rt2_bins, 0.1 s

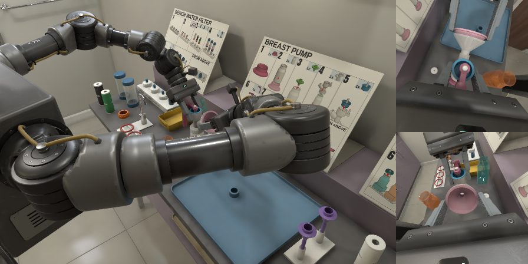R 586 -120 172, 11 84 -54, 99 -13 0, 73. L 599 -32 156, -7 -64 -77, -99 11 0, 42. Base. Camera -8 -644 710, 57 57 -59, 68 -74 -6

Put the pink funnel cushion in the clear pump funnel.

0 127 128 128 128 128 128 117 128 128 128 128 128 128 186 128 128 128
